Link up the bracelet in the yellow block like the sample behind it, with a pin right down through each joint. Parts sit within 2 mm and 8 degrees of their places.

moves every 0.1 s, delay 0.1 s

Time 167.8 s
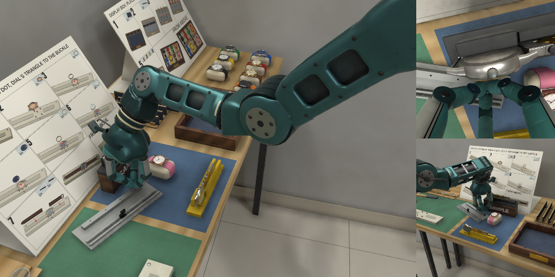C538 R457654409500600500587500549000t500493651i509505651m494503651e526584379

R523488503500503500500i497498499
R533489504500505500500
R540489505499506499500
R544491506499507499500i498498498
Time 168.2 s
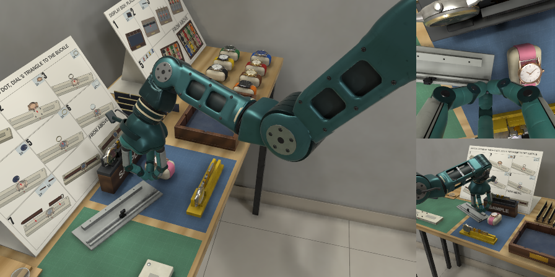C538 R469648410499600501590500544000t500493651i509505652m494503651e534590376

R544493506500507500500i498498498
R544495506500507500500i498498498
R543496506500507499500i498497499m501499500
R538499505500506499500i498497499
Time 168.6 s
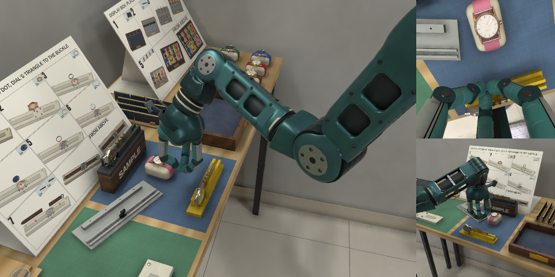C538 R488645413499600500594501534000t500493651i509505651m494503651e547597370

R531501504500504499500i498497499
R522502503500502499500i498497498
R514503502i498497498
R507503501i498497498
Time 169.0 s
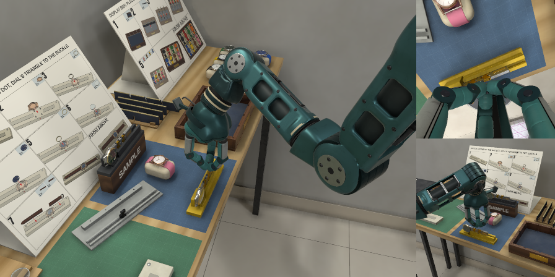C538 R500645414499600500596501529000t500493651i509505651m494504652e555599366

Ri498497499
Ri499497499
Ri499497499
R499500500i498497498
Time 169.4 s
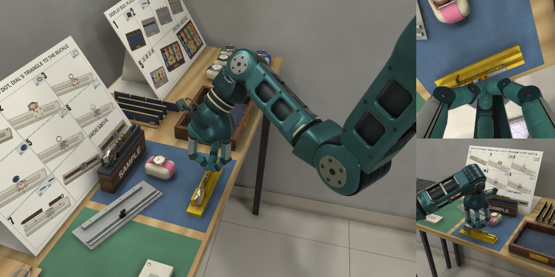C538 R501646414500600500596500529000t500493651i509505651m494504652e556599366

R497501502i498497498
R496501503i498497498m501498499
R496502503i499497499m501498499
R497502502i499497499m501498499
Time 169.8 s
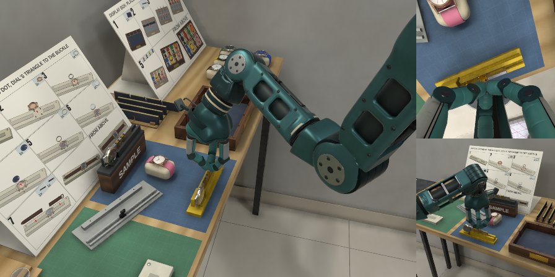C538 R500646415500600500596500529000t500493651i509505651m494504652e555599367

Ri499497499m501498499
R500500500i498497499m501498499
Rt500502499i498497499m501498499
Ri498497499m501498500
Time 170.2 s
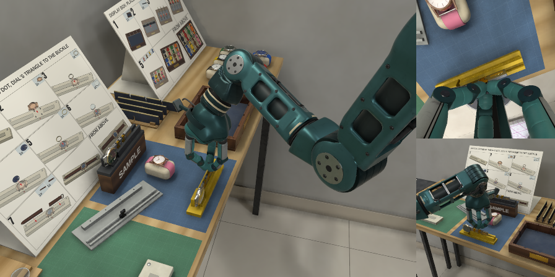C538 R499647416500600500596500529000t500493651i509505651m494503652e554599367

Ri498497499m501498500
Ri498497498m501498499
R501501499i498497499m501498499
Ri498497499m501498499
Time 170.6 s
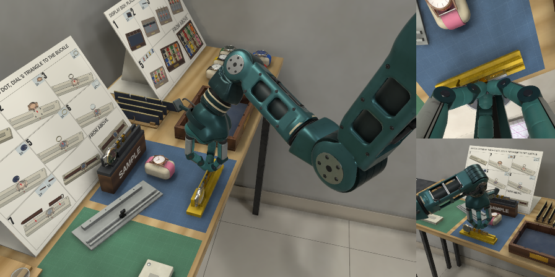C538 R499647416500600500596500529000t500494651i509505651m494503652e554599367

Ri498497498m501498499
Ri498497498m501498499
Ri498497498m501498499
Ri498497499m500498499
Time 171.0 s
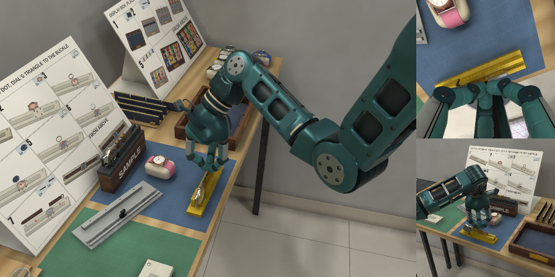C538 R500647415500600500596500529000t500494651i509505651m494503652e555599367

R499500500i498497499m500498499
Ri498497499m501498499
Ri498497498m501498499
Ri498497498m501498499
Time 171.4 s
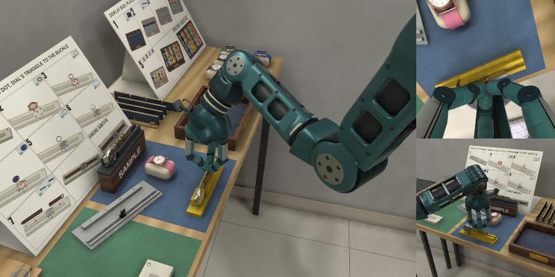C538 R499647415500600500596500529000t500494651i509505651m494504652e555599367

Ri498497498m501498499
Ri499497499m501498499
Ri499497499m501498499e499503501
R500501500i498497499m501498499
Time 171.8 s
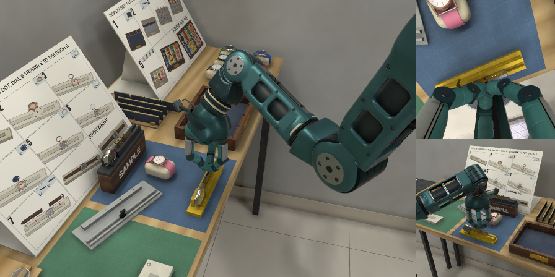C538 R499647415500600500596500529000t500494651i509505651m494503652e555599367

R500503500i498497499m500498500e500505500
R500504500i498497499m500498500e500504500
Ri498497499m500498500
Ri498497499m501497499
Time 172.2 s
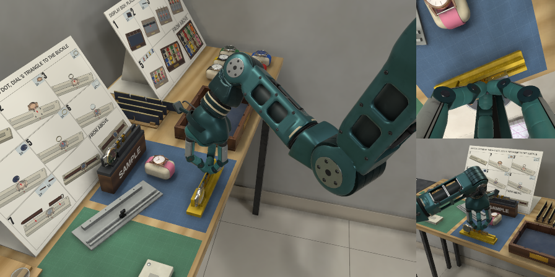C538 R499648415500600500596500529000t500494651i509505651m494504652e554601367

Ri498497499m501497499
Ri498497499m501497499
Ri498497498m501497499
Ri498497498m501497499
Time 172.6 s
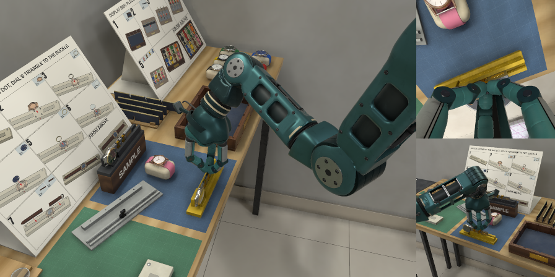C538 R499648415500600500596500529000t500494651i509505652m494504652e554601367

R500501500i498497498m501497499
R500503500i499497499m501497499
Ri499497499m501497499
Ri499498499m500498499
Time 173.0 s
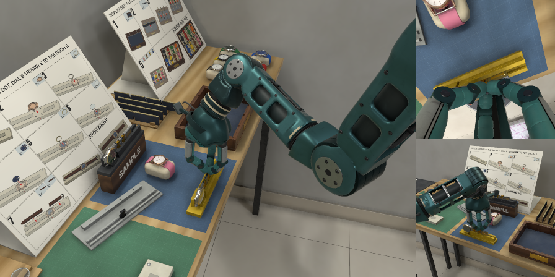C538 R499649415500600500596500529000t500494651i509505651m494503652e554601367

Rt500501500i499499500m500499500
Rt500499500i500500499m499500500
Ri501501500m499501500
Rt500498500i502501500m498501500
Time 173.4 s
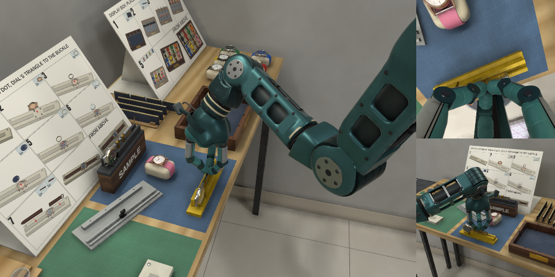C538 R499649415500600500596500529000t500493651i509505651m493504652e555601367

Rt500497500i502501500m498501500
Rt500495500i503502500m495503500
Rt500495500m495503500
Rt500496501i501501501
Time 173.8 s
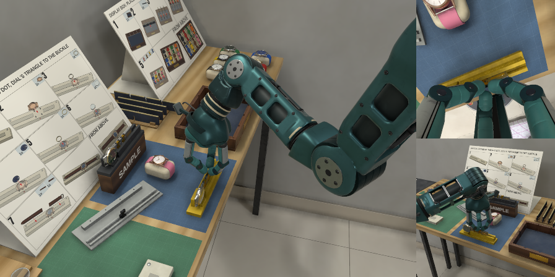C538 R499649415500600500596500529007t500489651i512507651m490506652e555601367

hold
Rt500498501i500500501
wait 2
R500494500
R501487501t500497500i503502500m497502500
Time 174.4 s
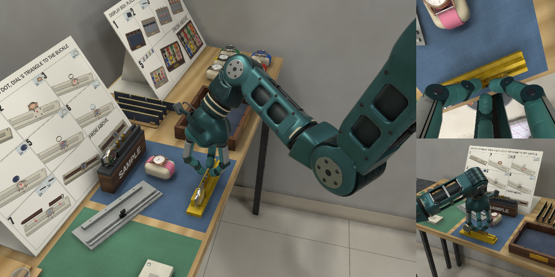C538 R499649415500600500596500529013t500485652i513507652m487507652e555601367

R503479502t500492500i507504500m493504500
R505472503t500487500i512507500m488507500
R510464505t500483500i515509500m485509500
R515459508t500484500i515509500m485509500
